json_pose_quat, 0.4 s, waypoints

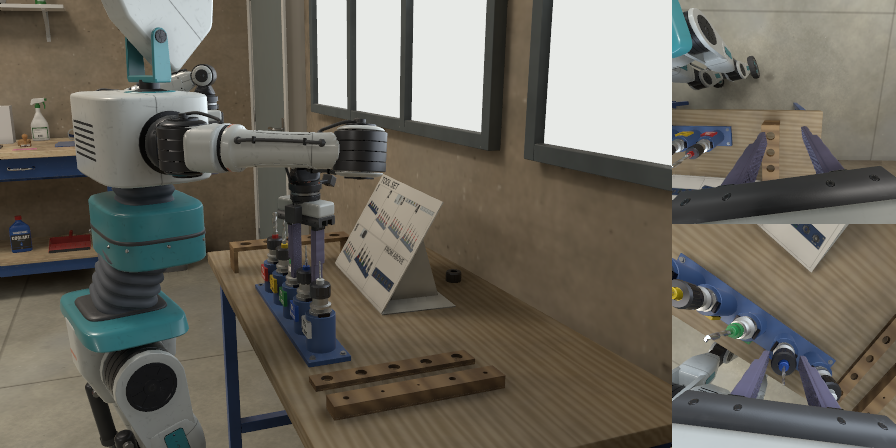R 325 -177 140, -1 0 -100, 22 -98 0, 54. L 350 410 295, 0 0 -100, 8 100 0, 64. Base. Camera -342 -1337 580, 52 82 -24, 84 -54 -1
{"right": {"position": [0.325, -0.177, 0.140], "rotation": [0.001, -0.994, -0.109, 0.003], "gripper": 0.054}, "left": {"position": [0.350, 0.410, 0.295], "rotation": [0.000, 0.041, 0.999, 0.000], "gripper": 0.064}, "base": [0.000, 0.000, 0.000]}

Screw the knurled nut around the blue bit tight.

{"right": {"rotation": [0.001, -0.994, -0.107, 0.002], "gripper": 0.014}, "left": {"position": [0.350, 0.409, 0.295], "rotation": [-0.003, 0.047, 0.999, 0.001]}}
